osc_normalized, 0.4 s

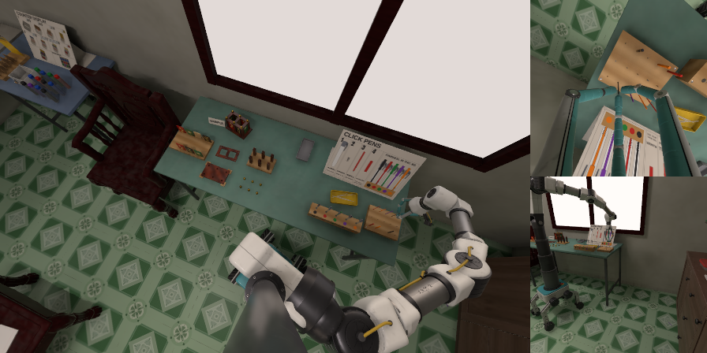R 645 -350 873, 0 0 -100, -30 96 0, 10, tips 0 -11 199, 10 6 200, -10 6 200. Base. Head 39 69. Camera 20 25 2039, 28 23 -93, 63 -78 -1

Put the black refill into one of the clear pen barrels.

[-0.002, 0.000, 0.001, 0.000, 0.000, 0.000, 1.00, 0.000, 0.038, 0.000, -0.038, -0.024, 0.002, 0.038, -0.023, -0.001, 0.000, 0.000, 0.000, 0.000, 0.000]
